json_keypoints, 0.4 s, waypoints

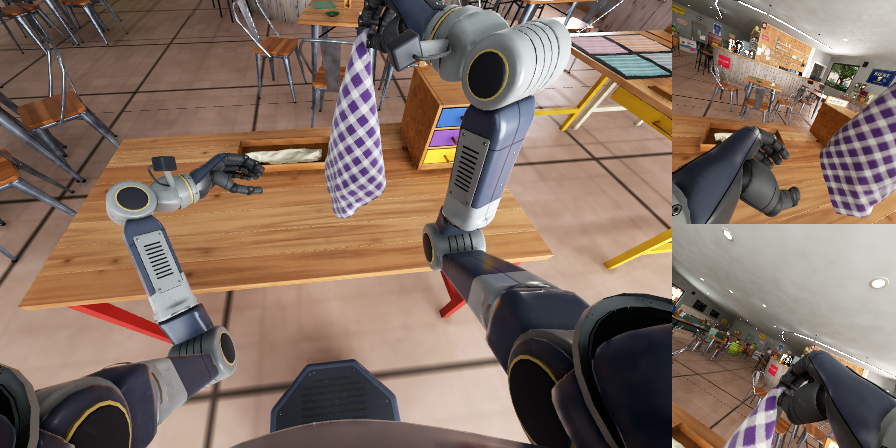R 565 -101 513, 68 38 -62, 64 11 76, 0, tips 16 47 121, 20 56 124, 4 54 124, -13 52 122, -28 54 109. L 542 134 251, 8 -85 -53, -99 0 -14, 40, tips 15 -19 124, 21 -74 125, 4 -74 125, -13 -74 122, -27 -76 109. Base. Head -6 54. Camera 106 -7 662, 58 -6 -81, -10 -100 0
{"right": {"points": [482.8, -146.3, 587.6, 558.5, -101.8, 505.2, 571.2, -99.6, 520.5], "thumb": [15.6, 47.0, 120.7], "index": [20.3, 56.3, 124.3], "middle": [3.7, 54.0, 124.0], "ring": [-12.6, 51.8, 122.0], "little": [-27.7, 53.8, 109.0]}, "left": {"points": [533.0, 235.2, 314.1, 512.5, 133.4, 246.8, 572.3, 133.6, 255.4], "thumb": [14.9, -18.9, 124.4], "index": [21.1, -74.4, 125.2], "middle": [3.9, -74.3, 125.3], "ring": [-12.7, -74.5, 121.8], "little": [-27.2, -76.5, 109.4]}, "base": [0.0, 0.0, 0.000], "head": [-0.098, 0.949]}

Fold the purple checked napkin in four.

{"right": {"points": [482.8, -146.3, 587.7, 558.5, -101.7, 505.3, 571.2, -99.5, 520.6], "thumb": [18.4, 66.0, 110.8], "index": [19.8, 42.2, 118.2], "middle": [4.7, 48.4, 121.8], "ring": [-12.6, 52.3, 122.0], "little": [-27.7, 54.3, 109.0]}, "left": {"points": [533.0, 235.2, 314.1, 512.4, 133.4, 246.8, 572.3, 133.6, 255.4], "thumb": [14.8, -19.0, 124.4], "index": [21.2, -75.0, 124.7], "middle": [4.0, -74.4, 125.3], "ring": [-12.7, -74.6, 121.8], "little": [-27.1, -76.7, 109.4]}}
